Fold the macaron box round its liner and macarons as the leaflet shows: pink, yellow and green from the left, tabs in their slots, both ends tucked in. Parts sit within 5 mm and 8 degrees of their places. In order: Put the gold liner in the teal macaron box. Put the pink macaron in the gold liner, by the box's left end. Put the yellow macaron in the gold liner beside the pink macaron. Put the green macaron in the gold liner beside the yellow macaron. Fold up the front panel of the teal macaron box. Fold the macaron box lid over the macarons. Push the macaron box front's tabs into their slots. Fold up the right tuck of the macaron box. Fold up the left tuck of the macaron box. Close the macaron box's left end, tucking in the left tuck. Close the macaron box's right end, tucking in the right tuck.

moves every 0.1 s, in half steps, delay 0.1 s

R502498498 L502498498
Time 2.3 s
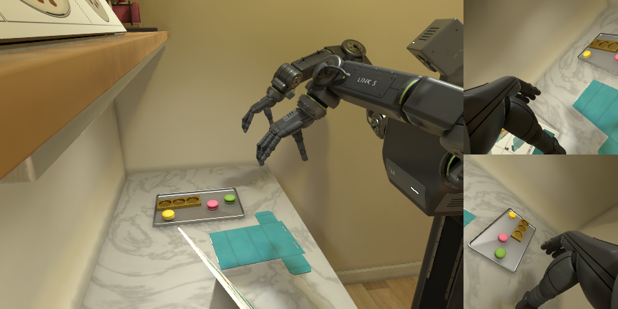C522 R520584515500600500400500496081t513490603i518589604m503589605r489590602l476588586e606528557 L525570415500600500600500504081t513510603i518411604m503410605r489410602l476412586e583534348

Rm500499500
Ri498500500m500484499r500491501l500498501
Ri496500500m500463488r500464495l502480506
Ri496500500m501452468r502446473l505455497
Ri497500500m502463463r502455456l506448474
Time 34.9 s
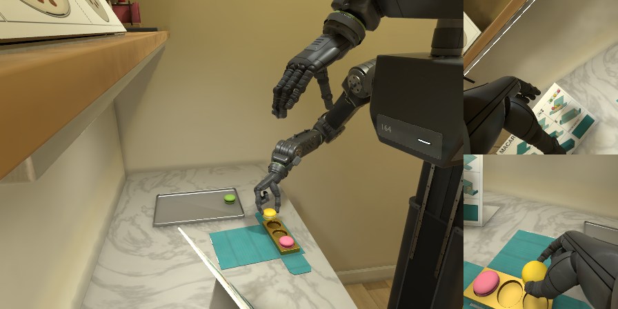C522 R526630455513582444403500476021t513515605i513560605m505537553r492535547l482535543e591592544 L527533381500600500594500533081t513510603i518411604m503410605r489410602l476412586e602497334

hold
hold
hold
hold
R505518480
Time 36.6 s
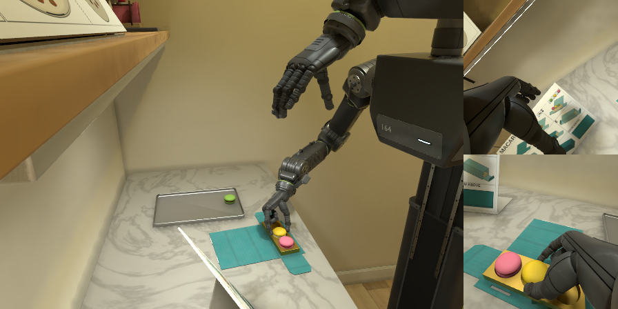C522 R530641448515582445404500474026t513512605i513563606m505537553r492535547l482535543e593599537 L527533381500600500594500533081t513510603i518411604m503410605r489410602l476412586e602497334

Rt500494500i500508500m500500505r500499505l500499503
Rt500497500m500500505l501498504
Rm500500505r500500502l500499505
Rr500500502
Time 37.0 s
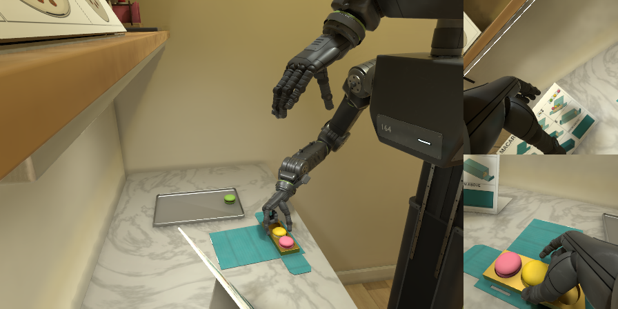C522 R530641448515582445404500474036t513506605i513572606m505537558r492534551l482533546e593599537 L527533381500600500594500533081t513510603i518411604m503410605r489410602l476412586e602497334

hold
Rm500500501r500500502
hold
Rr500500502
hold
R502484500
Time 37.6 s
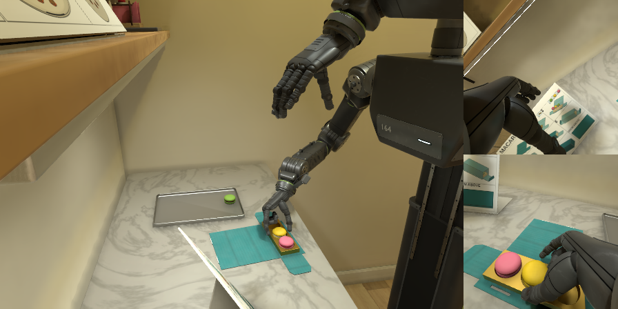C522 R530641448515582445404500474036t513506605i513572606m505536562r492534555l482532549e593599537 L527533381500600500594500533081t513510603i518411604m503410605r489410602l476412586e602497334

R502456502
R489438521502500500500t500496500i500504500
R464436556506498502500
R438450590512496503500
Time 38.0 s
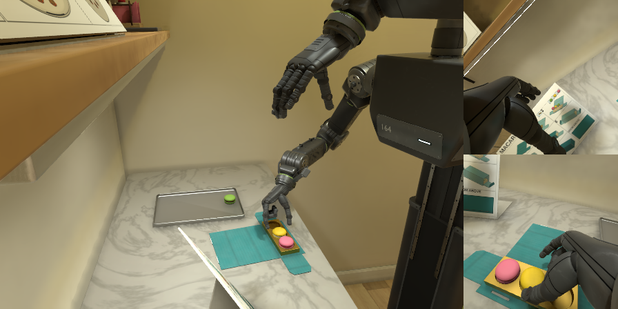C522 R529635450515582445403500474039t513504605i513574606m505536562r492534555l482532549e592598538 L527533381500600500594500533081t513510603i518411604m503410605r489410602l476412586e602497334

R420466613516496505500
R411478624516496505500
R409486630518496505500
R409490632518496505500
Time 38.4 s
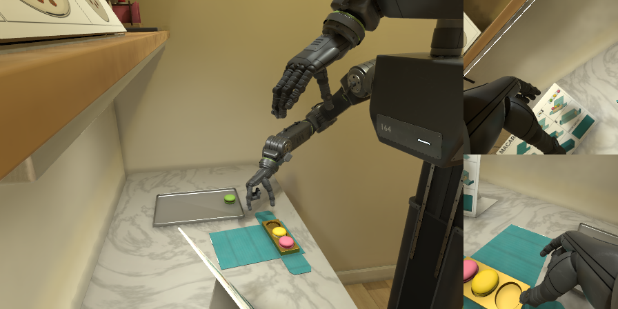C522 R516630467514587452404500471042t513502605i513576606m505536562r492534555l482532549e583585549 L527533381500600500594500533081t513510603i518411604m503410605r489410602l476412586e602497334

R409492634518496505500
R411492628518496507500
R416490619516496507500
R427492603514498505500
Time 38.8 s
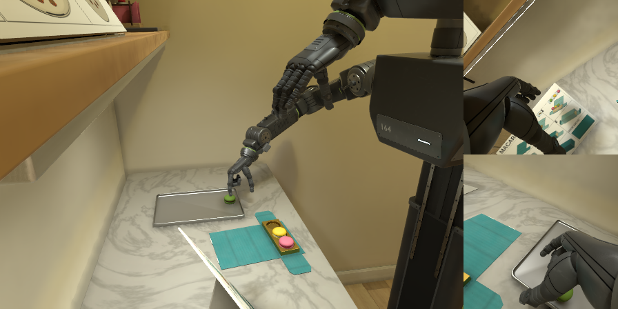C522 R500629491513592462405500468042t513501605i513576606m505536562r492534555l482532549e574566557 L527533381500600500594500533081t513510603i518411604m503410605r489410602l476412586e602497334

R442492584512498505500
R462494560
R482496533
hold
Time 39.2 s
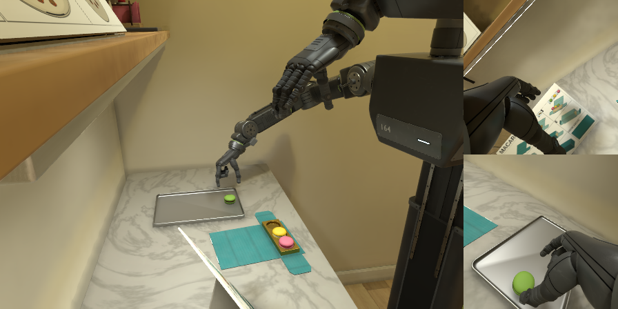C522 R492628502512593466405500467042t513501605i513576606m505536562r492534555l482532549e572564557 L527533381500600500594500533081t513510603i518411604m503410605r489410602l476412586e602497334

R500498504502500500500
R502498500
hold
R504502498t500501500i500499500
R507520492t500503500i500497500
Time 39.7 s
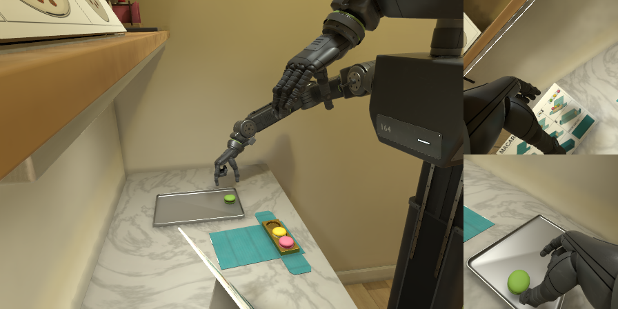C522 R491628504512594467405500467042t513501605i513576606m505536562r492534555l482532549e571564557 L527533381500600500594500533081t513510603i518411604m503410605r489410602l476412586e602497334

R511542487
R513556485t500503500
R513558483t500503500i500498500
R511548485
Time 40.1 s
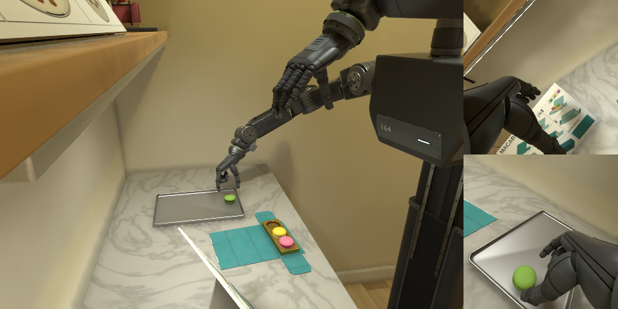C522 R493636502512594467406500467037t513505605i513573606m505536562r492534555l482532549e572570555 L527533381500600500594500533081t513510603i518411604m503410605r489410602l476412586e602497334

R509538487i500498500
R507522490t500500499i500500499
Rt500501500i500499500
Rt500507500i500494500m500500499r500500499l501501499
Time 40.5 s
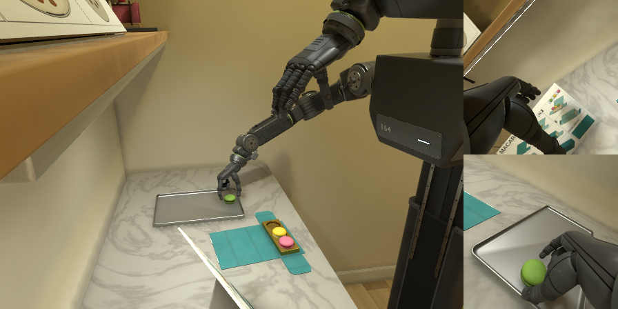C522 R493641500512594467405500467035t513506604i513572605m505536562r492534555l482532549e573573553 L527533381500600500594500533081t513510603i518411604m503410605r489410602l476412586e602497334

Rt500502500i500497500m500500501r499500500l500500501
Rt500506500i500493500m500500499r500500499l500501499
Rt500502500i500498500m500500501r500500501l500500501
R502498500t500504500i500495500
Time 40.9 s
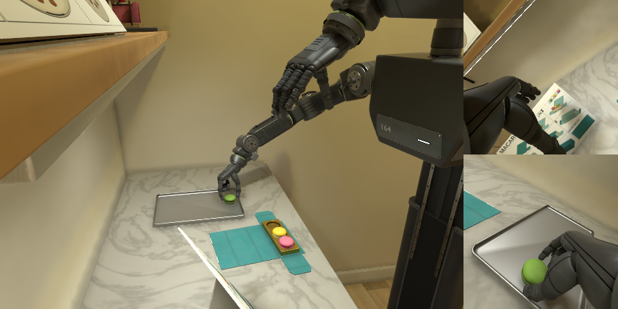C522 R493641500512594467405500467028t513511605i513566606m505536562r492534555l482533549e573574553 L527533381500600500594500533081t513510603i518411604m503410605r489410602l476412586e602497334

Rt500504500i500495500
Rt500504500i500495500
Rt500504500i500494500
Ri500496499
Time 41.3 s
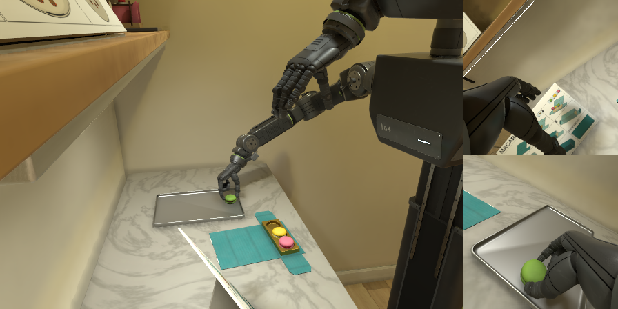C522 R493641500512594467405500467023t513514605i513563606m505536563r492534556l482533550e573574553 L527533381500600500594500533081t513510603i518411604m503410605r489410602l476412586e602497334

Rt500508499i501492498m500500498r500500498l500500498
Rt500509498i501491498m500500497l501500498
Rt500511498i501490498r500500497
Rm500500497l501500498
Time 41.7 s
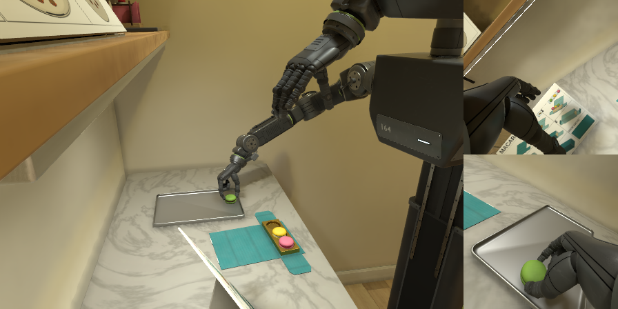C522 R493641500512594467405500467022t513515604i513561605m505537560r492534554l482533548e573574553 L527533381500600500594500533081t513510603i518411604m503410605r489410602l476412586e602497334

Rm500500497r500500498
Rr500500498l500500498
hold
Rm500500497r500500498l500500498
hold
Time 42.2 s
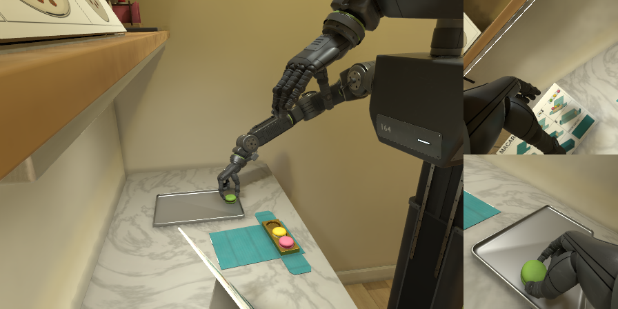C522 R493641500512594467405500467021t513515604i513561605m505537557r492534551l482533546e573574553 L527533381500600500594500533081t513510603i518411604m503410605r489410602l476412586e602497334

R502484498r500500498l500501498
R502458498m500501498r500500498
R515436485
R537424460500496500500
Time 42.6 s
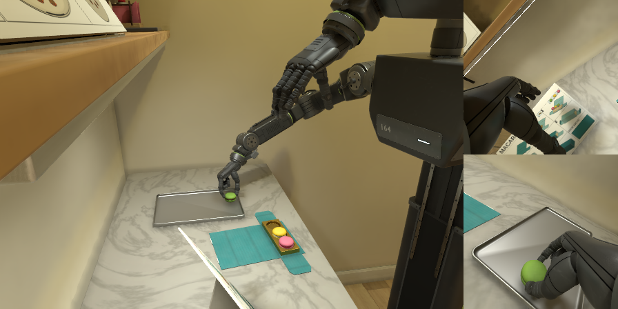C522 R493638500512594467405500467022t512515604i513561605m505537554r492534549l482534544e573572554 L527533381500600500594500533081t513510603i518411604m503410605r489410602l476412586e602497334

R563436430500492500500t501510499r500501499l500501499
R584456407500488500500
R597476392500486500500
R602490385500486500500
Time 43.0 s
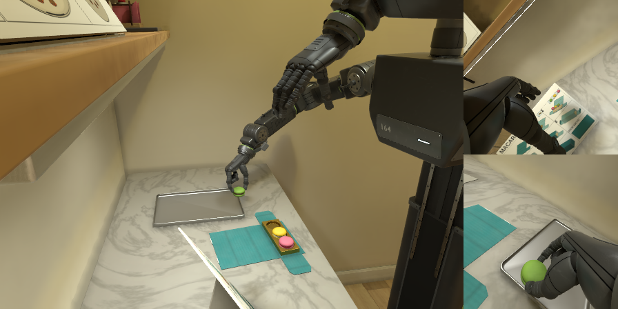C522 R505629487513594469407500463022t513515605i513561605m505538553r492535548l482535543e574565558 L527533381500600500594500533081t513510603i518411604m503410605r489410602l476412586e602497334

R598494384498488500500m500500499r499501499
R589498392498488500500
R576498409498490500500
R561498430500492500500
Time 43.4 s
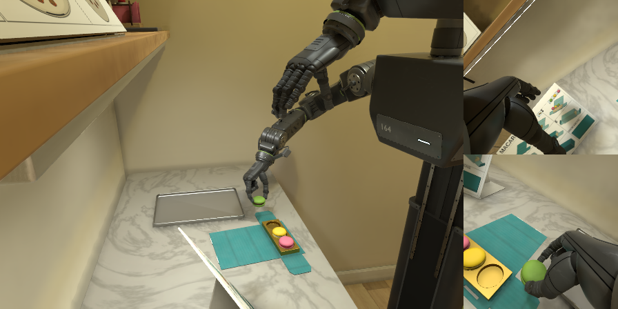C522 R518628471515594469410500457022t513515605i513561605m505538553r491535547l482535543e577573555 L527533381500600500594500533081t513510603i518411604m503410605r489410602l476412586e602497334

R543498453
hold
R513498489498498500500
hold
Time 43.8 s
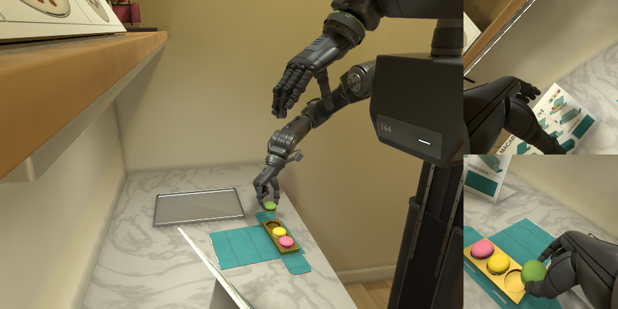C522 R524628464515594470411500455021t513515605i513561605m505538552r491536547l482535543e579580551 L527533381500600500594500533081t513510603i518411604m503410605r489410602l476412586e602497334

hold
hold
R507522488
R511542479
R514554475
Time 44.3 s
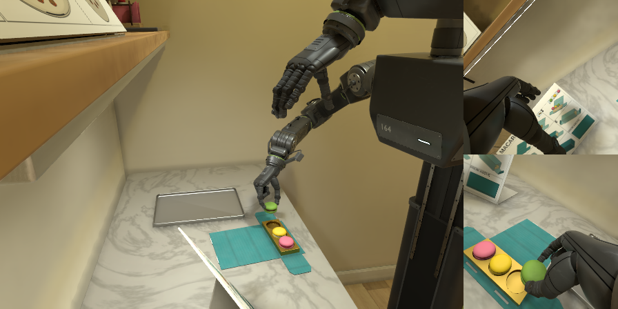C522 R525629463516594469411500455021t513515605i513561605m505538552r491536547l482535543e579581551 L527533381500600500594500533081t513510603i518411604m503410605r489410602l476412586e602497334

R512552477
R509544485
R507538492t501507499i501493499
R504524498t500502500i500498500
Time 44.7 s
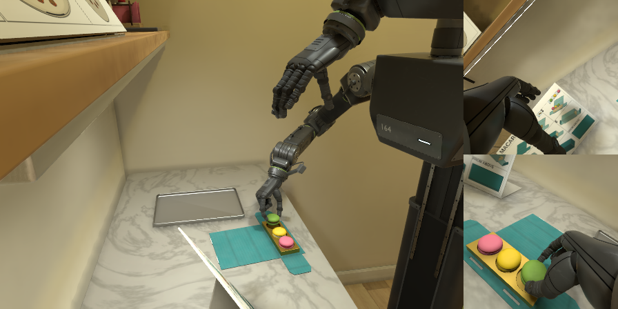C522 R526637459516594469411500454021t513515605i513561605m505538552r491536547l482535543e581588546 L527533381500600500594500533081t513510603i518411604m503410605r489410602l476412586e602497334

Rt500499500i500501500
Rt500499500i500501500
Rt500498500i500502500
Rt500497500i500502500
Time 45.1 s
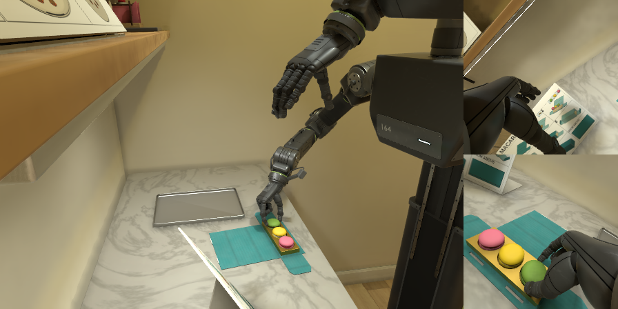C522 R527641459516594469411500454025t513513605i513563605m505538552r491536547l482535543e582589545 L527533381500600500594500533081t513510603i518411604m503410605r489410602l476412586e602497334

Rt500495500i500506500m500500502r500500501l500500501
Rt500493500i500509500m500499505r500499504l501498502
Rm500498506r500499503l500498504
Rm500499506r500499506l500499503
Rm500500505l500500502
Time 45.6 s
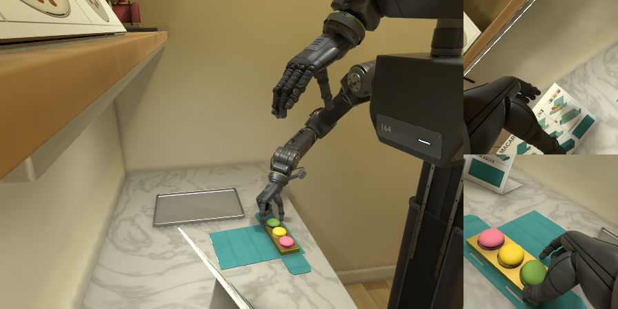C522 R527641459516594469411500454034t513507605i513571605m505536557r491535550l482533545e582589545 L527533381500600500594500533081t513510603i518411604m503410605r489410602l476412586e602497334

Rl500500501
Rm500501502r500500502l500500501
Rl500500501
Rm500500501l501500501
Rl501500501
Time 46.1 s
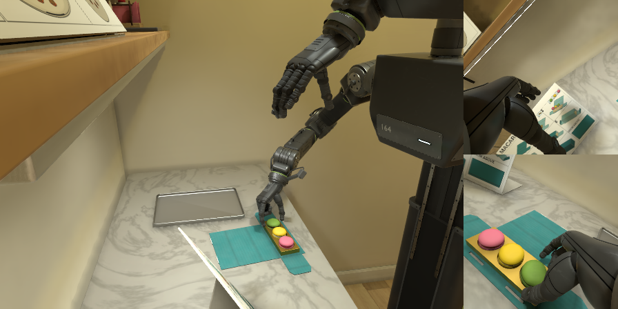C522 R527641459516594469411500454036t513506605i513572605m505536562r491534555l482533548e582589545 L527533381500600500594500533081t513510603i518411604m503410605r489410602l476412586e602497334

Rl501500501
Rl500500501
Rl500500502
Lm500501500
Li498500500m500513500r500507501l500501501
Li497500500m500540488r500532497l501517506
Li496500500m501547471r501553476l505544499
Li497500500m502537460r502548460l506553476
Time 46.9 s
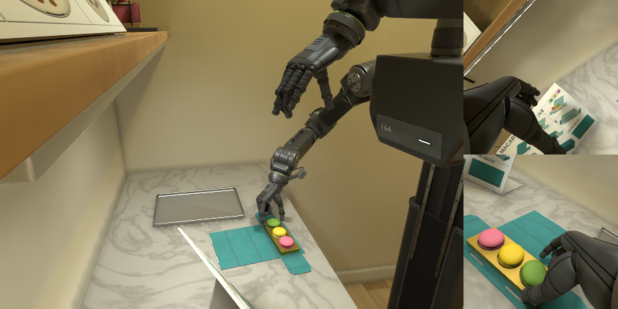C522 R527641459516594469411500454036t513506605i513572605m505536562r491534555l482533550e582589545 L527533381500600500594500533074t513510603i516411604m503437601r489430602l477421590e602497334

Li498500500m502517468r502525458l504537460
Lr501505474
Lr500500492l500499485
Lr500500497l501499496
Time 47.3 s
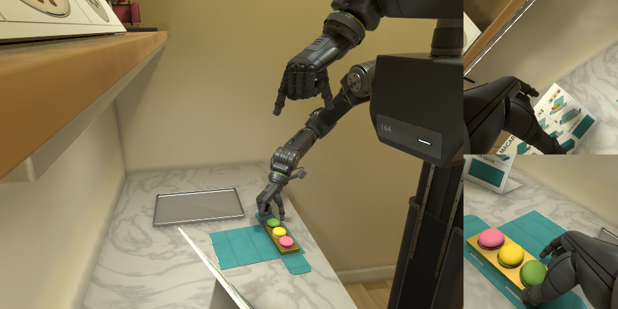C522 R527641459516594469411500454036t513506605i513572605m505536562r491534555l482533550e582589545 L527533381500600500594500533061t513510603i513411604m505464563r492466558l482468553e602497334

L502500500m500500499
L500506502500502500500l500500498
L494518506500504500500
L485534511502506500500l500500499e474528494
L477552516502508500500e462544493
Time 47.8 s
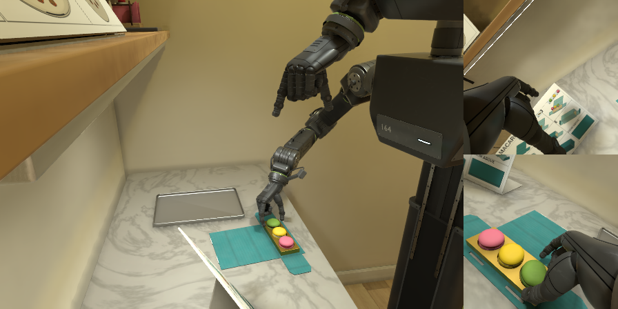C522 R527641459516594469411500454036t513506605i513572605m505536562r491534555l482533550e582589545 L527534381501600500595500532061t513511603i513411604m505464562r492467556l482467551e601498334

L472570524504512500500e453560491
L468586530506516500500e449576491
L467602538510518501500e445594490
L469616548512520503500e444610492
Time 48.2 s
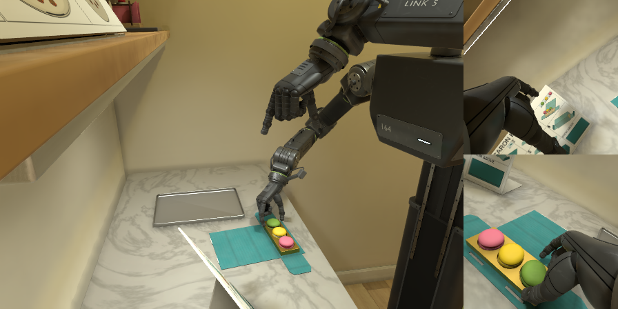C522 R527641459516594469411500454036t513506605i513572605m505536562r491534555l482533550e582589545 L522544385501600501597499526061t513511603i513411604m505464562r492467556l482467550e594506333

L472626556516520503500e446626496
L480636563520520505500e454640501
R502500500 L487640569524518506500e464656502
L497644574528516506500e479672509
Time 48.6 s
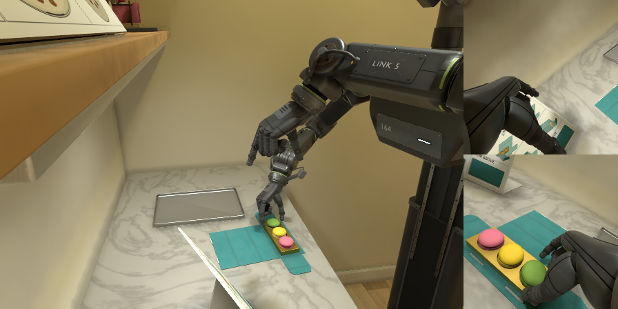C522 R527641459516594469411500454036t513506605i513572605m505536562r491534555l482533550e582589545 L517564393501600509599498515061t513511603i513411604m505464562r492467556l482467550e585524332

L507642577532512506500e495678516
L517638575534508508500e515682521
L527632572534504508500e534680528
L536624567534500508500e552676536
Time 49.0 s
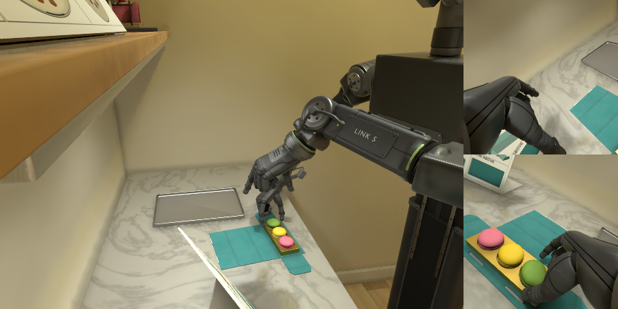C522 R527641459516594469411500454036t513506605i513572605m505536562r491534555l482533550e582589545 L516587406499597524600499507061t513511603i513411604m505464562r492467556l482467550e583552334

L542616559534494508500e567666541
L547608551532490506500e581652546
L549600541528486506500e591636548
L552590532524484504500e597618549
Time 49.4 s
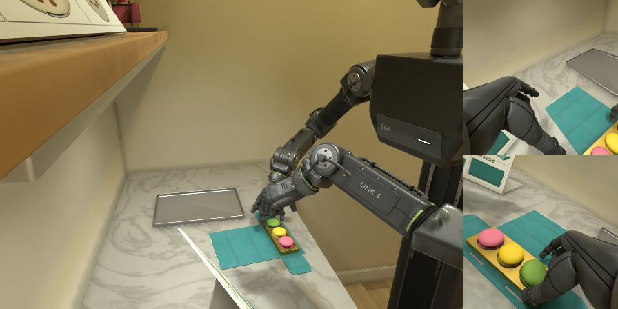C522 R527641459516594469411500454036t513506605i513572605m505536562r491534555l482533550e582589545 L523608418495590543600501509061t513511603i513411604m505464562r492467556l482467550e596584342

L553582524520484503500e599602549
L551572517516484501500e597584547
L549564511512484501500e589568544
L544554507510484501500e580552537
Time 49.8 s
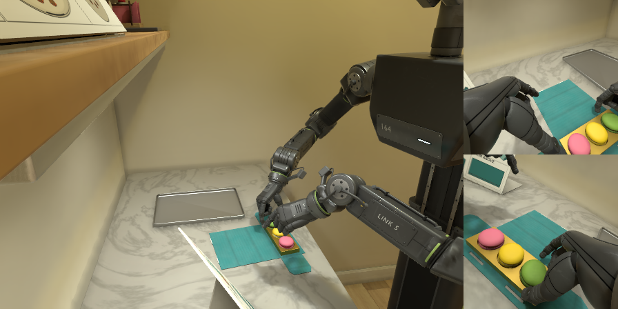C522 R527641459516594469411500454036t513506605i513572605m505536562r491534555l482533550e582589545 L530620422490585552599501517061t513511603i513411604m505464562r492467556l482467550e608597347

L538544505508486501500e568538531
L530532502e553526524
L522520501502494500500
hold
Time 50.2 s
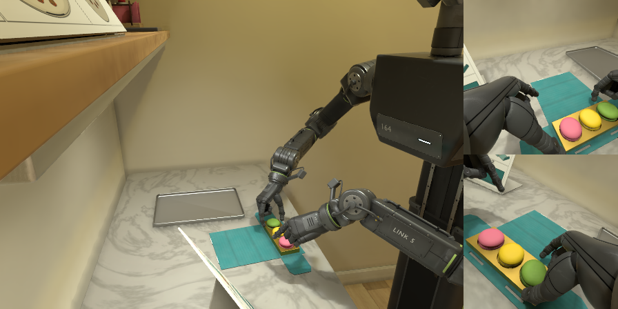C522 R527641459516594469411500454036t513506605i513572605m505536562r491534555l482533550e582589545 L536627423486582555597500524061t513511603i513411604m505464562r492467556l482467550e619604353

L506504498
hold
L502500498
hold
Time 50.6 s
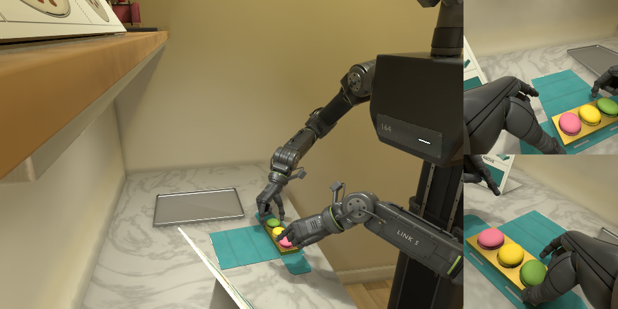C522 R527641459516594469411500454036t513506605i513572605m505536562r491534555l482533550e582589545 L537629423485582555597500526061t513511603i513411604m505464562r492467556l482467550e622605354

hold
hold
hold
L504498500
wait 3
R500474498 L502508498t500498501i500502501
R496452496502498500500t500497500i500504500 L502520500t500493501i500507501
R485448485504490504500t500491500i500510500 L502528500t500488501i500511501
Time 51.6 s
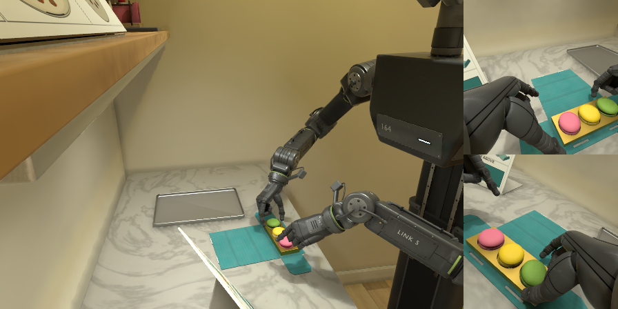C522 R527640459516594469411500454036t513506605i513572605m505536562r491534555l482533550e582589545 L537629423485582555597500526060t513510603i513411604m505464562r492467556l482467550e622605354

R474460472504480506500t500486499i500514499 L502530500t500488501i500511501
R465472462505472508500t500487498i500513498 L502532498i500513500
R459478457505468508500 L502532498i500513500
R455482451505466510500t500496499 L502522498t500497498i500511500
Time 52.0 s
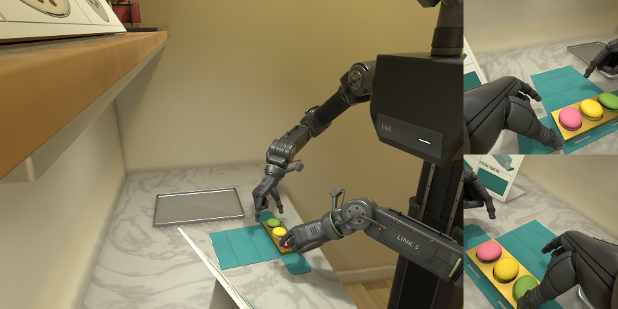C522 R523633456516595473415499447055t513493604i512586605m505536562r491534555l482533550e576588544 L537634423485582555597500526040t513497606i513425606m505464562r492467556l482467550e623606355

R453486449505464510500 L502512498t500493499i500505500
R451488447505462510500 Lt500490500
R450488444507462513500 Lt500496500i500506499r500500499
R448488444507462513500 L502500500t501482497i502521495m500500498r500500498l500500498
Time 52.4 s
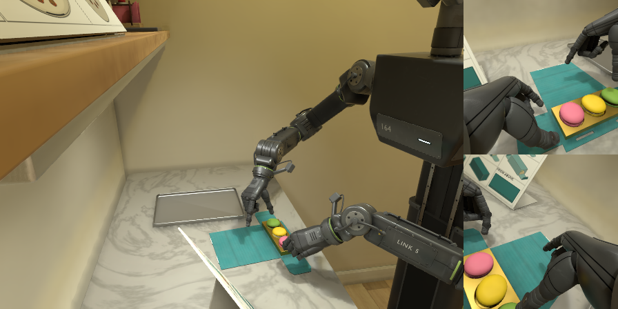C522 R515631448516596479427497431061t513489603i512589604m505536562r491534555l482533550e565589537 L537637423485582555597500526029t513491605i513435605m505464562r492467556l482467550e624606355

R448490442507462513500 Lt500498500i500499500m500499500r500499500l500500499
R448490442505464512500 Lm500500501
R448490444505464512500 Lr500500501l500500501
R447490446505464512500
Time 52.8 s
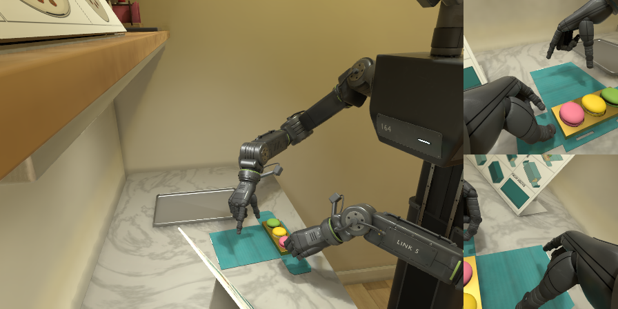C522 R505630438513598487446496416061t513489603i512589604m505536562r491534555l482533550e552589524 L537637423485582555597500526022t513485604i513438605m505463562r492466556l482467549e624606355

R447490448507462513500
R447490446507462513500
R449490446507462513500
R455492447507464513500
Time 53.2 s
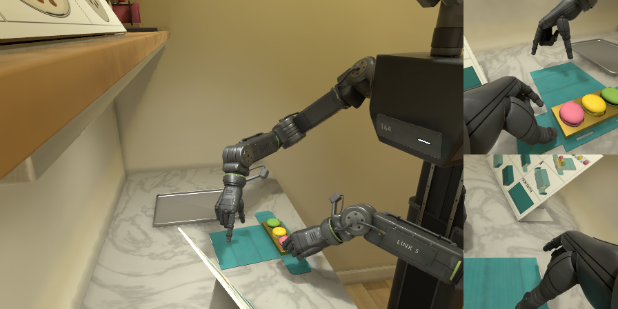C522 R497629431509599492463496407061t513489603i512589604m505536562r491534555l482533550e546588515 L537637423485582555597500526024t513486605i513435605m505464563r492466556l482467550e624606355

R459494451507464513500
R461496453507464513500
R461500455505466510500
R465520462503472508500
